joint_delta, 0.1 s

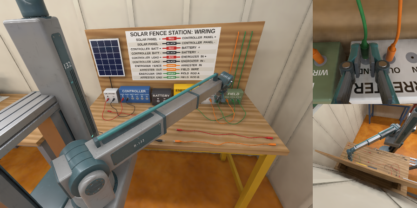R joints -48 91 211 211 15 -75 -44, 637 740 59, -1 37 -93, -100 -1 0, 11. Torso joints 630. Base. Camera 335 -264 673, -13 83 -54, 99 12 -5

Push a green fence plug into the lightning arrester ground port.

R499500501501500504501489
